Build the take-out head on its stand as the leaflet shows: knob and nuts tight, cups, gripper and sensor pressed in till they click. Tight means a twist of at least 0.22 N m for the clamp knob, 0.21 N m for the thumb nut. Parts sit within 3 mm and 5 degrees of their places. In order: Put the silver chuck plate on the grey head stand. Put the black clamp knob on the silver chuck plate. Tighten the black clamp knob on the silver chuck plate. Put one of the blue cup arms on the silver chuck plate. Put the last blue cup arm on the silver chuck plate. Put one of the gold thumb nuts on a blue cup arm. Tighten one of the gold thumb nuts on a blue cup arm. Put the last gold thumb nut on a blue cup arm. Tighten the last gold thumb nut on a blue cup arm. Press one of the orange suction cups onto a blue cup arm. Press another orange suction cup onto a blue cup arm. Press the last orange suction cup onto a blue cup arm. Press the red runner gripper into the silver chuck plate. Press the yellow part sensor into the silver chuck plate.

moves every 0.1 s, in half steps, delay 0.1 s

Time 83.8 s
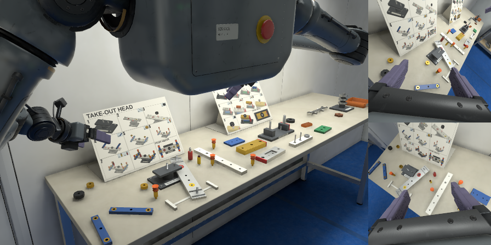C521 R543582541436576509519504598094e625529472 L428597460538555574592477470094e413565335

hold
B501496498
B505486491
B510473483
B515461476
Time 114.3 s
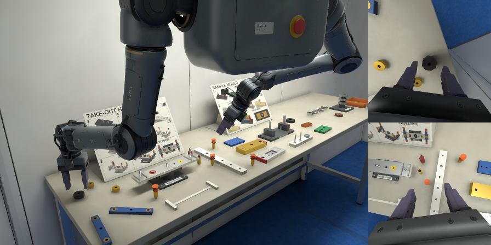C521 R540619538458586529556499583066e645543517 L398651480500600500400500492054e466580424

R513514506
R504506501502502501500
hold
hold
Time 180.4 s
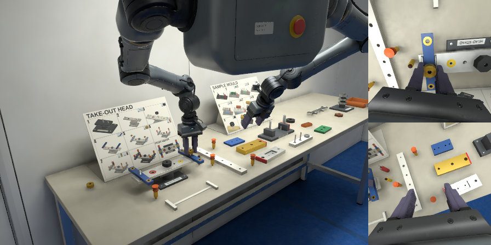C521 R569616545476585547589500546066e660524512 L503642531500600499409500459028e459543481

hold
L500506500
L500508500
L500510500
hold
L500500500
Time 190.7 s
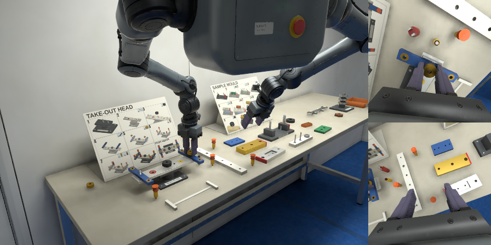C521 R569616545476585547589500546066e660524512 L503643532501600501576500435028e459535485

L501502498500604500500
L501502498500604500500
L500502500500596500512
L500502500500560500500
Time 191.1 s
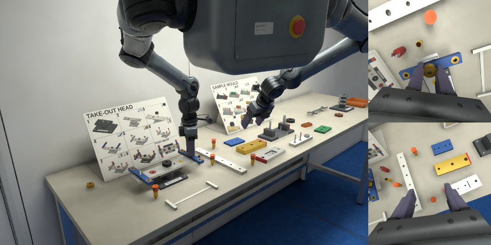C521 R569616545476585547589500546066e660524512 L503643531501600500506500400028e462529489

hold
hold
L500498500500492500500
L500498500500456500500
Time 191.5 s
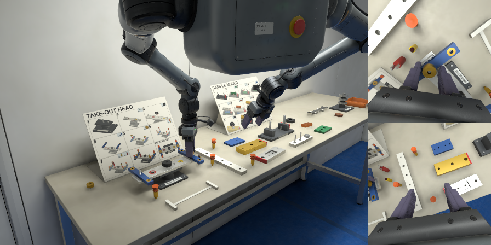C521 R569616545476585547589500546066e660524512 L503643531501600499479500402040e463526490

L500500500500418500500
L500500500502400501500
L502500501502398501500
L499500502500398500500
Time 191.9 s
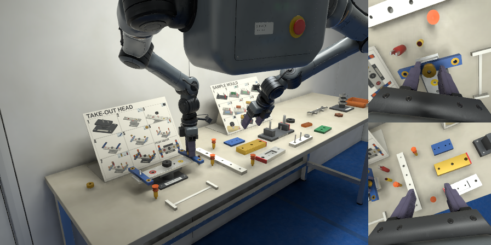C521 R569616545476585547589500546066e660524512 L503643531501600500531500405040e461531488

L499500502500400500500
L499502502500400500500
L501502498500398500500
L501500498500398500500
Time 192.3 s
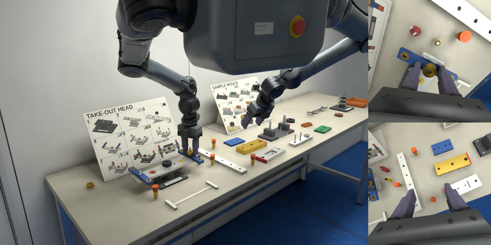C521 R569616545476585547589500546066e660523512 L503643532501600501589500455040e459538484

L499500502500400500500
L497500500500400500500
L500500500500398500500
L500500500500398500500
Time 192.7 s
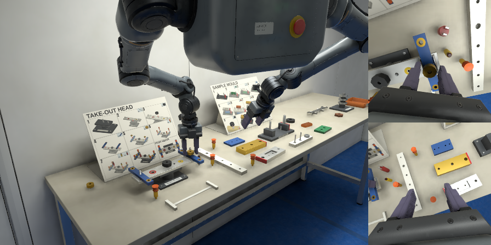C521 R569616545476585547589500546066e660524512 L503643531500600501595500531040e459544480

L500500500500398500500
L500502500500400500500
L501502498500400500500
L501500498500398500500
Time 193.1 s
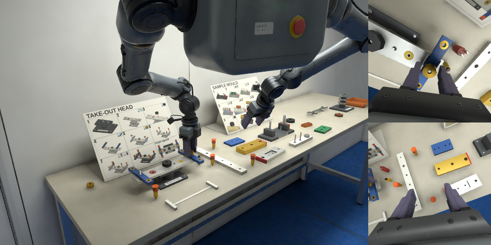C521 R569616545476585547589500546066e660524512 L503643531500600501545499589040e460550476

L500500500500398500500
L500500500499400502500
L500500500500400500500
L502500501500398500500
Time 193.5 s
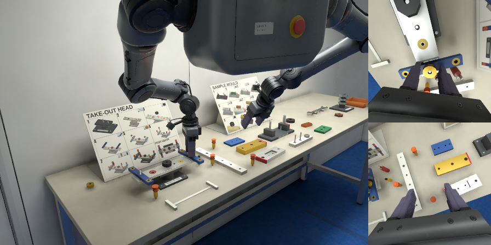C521 R569616545476585547589500546066e660524512 L503643531499600500469500595040e463555473

L498500499500398500500
L500500500500400500500e513516485
L500502500500406500500
L502500501500442500500
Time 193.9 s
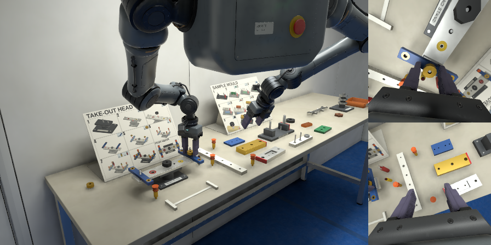C521 R569616545476585547589500546066e660523512 L503643531500600499411500545040e466559469

L501500498500482500500
hold
L500500500500500500460
hold
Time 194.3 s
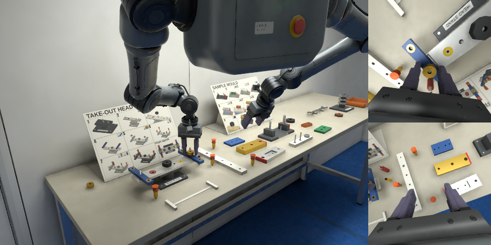C521 R569616545476585547589500546066e660523512 L503643531500600499402500521040e467561467

hold
hold
hold
hold
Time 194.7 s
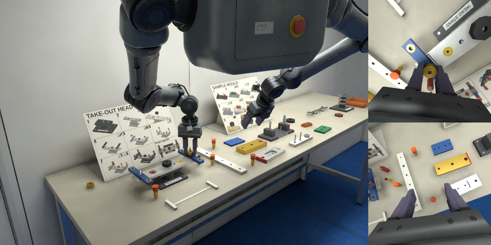C521 R569616545476585547589500546066e660523512 L503643531500600499402500520029e467561467

hold
hold
L500500500500544500500
L500500500500588500500
L500500500500600500500
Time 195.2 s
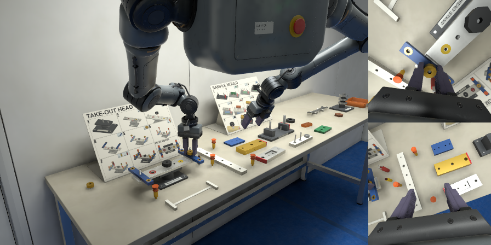C521 R569616545476585547589500546066e660523512 L503643531499600499410500543028e467560468

L500500500500600500500
L500500500500602500500
L500500500500602500500
L500500500500602500500
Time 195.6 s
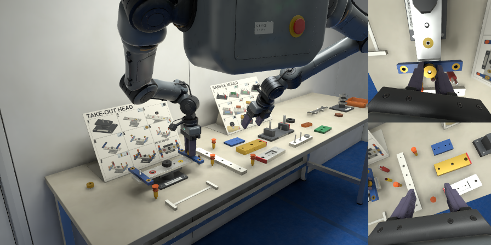C521 R569616545476585547589500546066e660523512 L503643531499600500466500594028e463555472

L502500501500602500500
L500500500500602500500
L501500498500600500500
L501500498500600500500
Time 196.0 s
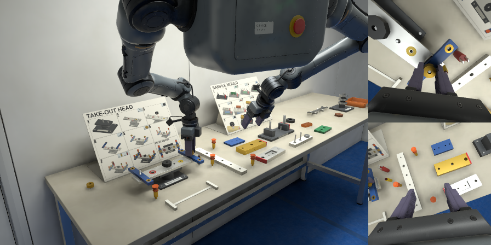C521 R569616545476585547589500546066e660523512 L503643531499600500543500590028e461550476

L501500498500602500500
L501500498500602500500
L501500498500602500500
L501500498500602500500
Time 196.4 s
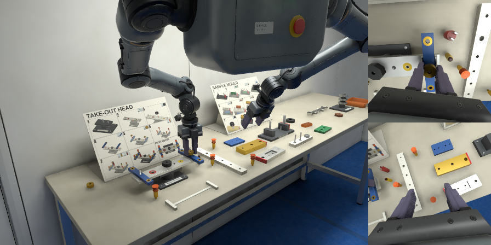C521 R569616545476585547589500546066e660523512 L503643532500600501594500534028e460544480

L501500498500602500500
L501500498500600500500
L501500498500600500500
L501500498500602500500
